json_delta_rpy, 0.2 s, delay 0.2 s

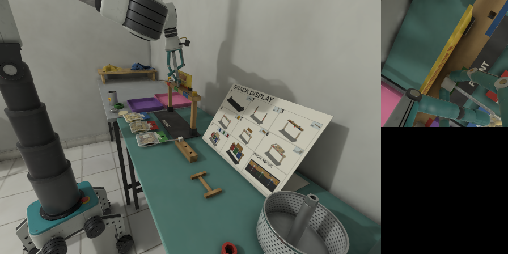R 621 -194 246, 21 -6 -98, -94 27 -22, 42, tips 0 53 155, 13 7 200, -13 7 200. Base. Camera 29 -911 441, 62 65 -45, 74 -67 4

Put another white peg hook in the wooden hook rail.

{"arm": {"position": {"x": -0.9, "y": -0.7, "z": -5.2}, "grip": 0.16}}
